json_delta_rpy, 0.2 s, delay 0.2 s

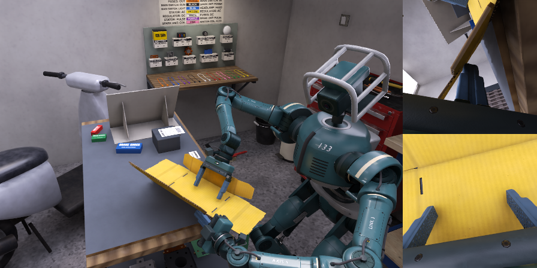R 496 -88 881, 57 31 -76, 48 -88 0, 104. L 583 49 908, 20 -98 -3, 57 14 -81, 0. Base. Camera 822 690 1596, -31 -82 -49, -94 35 1

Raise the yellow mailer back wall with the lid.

{"left": {"position": {"x": -3.9, "y": -1.5, "z": 2.5}, "rotation": {"roll": 0.2, "pitch": 0.2, "yaw": -0.1}}}
